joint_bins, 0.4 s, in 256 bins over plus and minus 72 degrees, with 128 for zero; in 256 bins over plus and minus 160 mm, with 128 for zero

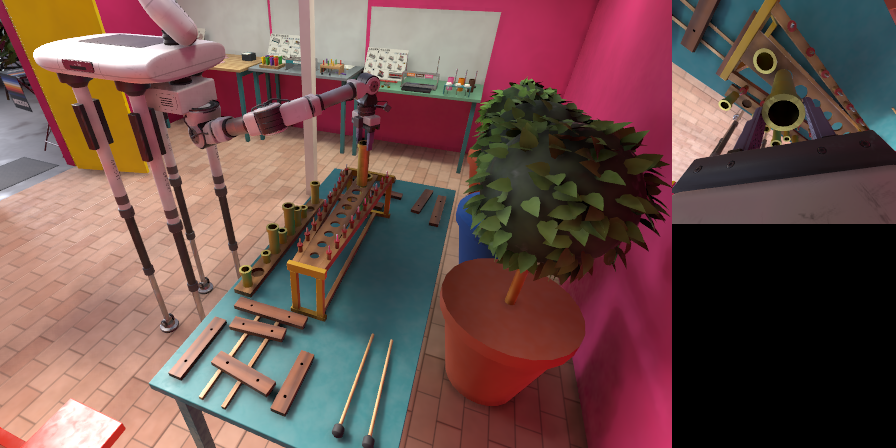R joints 18 109 -86 69 -73 100 -2, 812 195 387, 0 1 -100, 82 -57 -1, 52. Torso joints 659. Base. Camera 1175 -1061 933, -29 76 -58, 93 36 1

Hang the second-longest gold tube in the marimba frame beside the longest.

131 120 123 137 123 118 132 91 128 128 128 128
